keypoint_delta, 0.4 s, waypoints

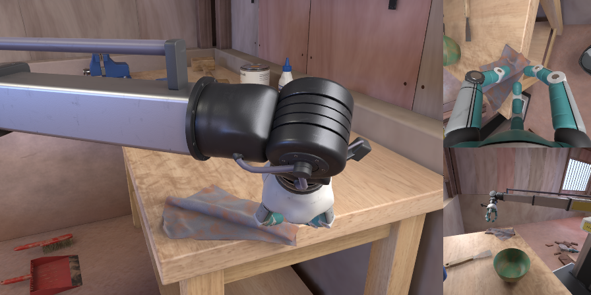R 95 304 469, 8 76 64, -6 65 -76, 28, tips 0 -23 146, 19 11 147, -19 11 146. Camera 378, -1 39 92, 100 3 0

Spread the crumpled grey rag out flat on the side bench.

R471501535575506469557498478t500501501i500500499m501500500
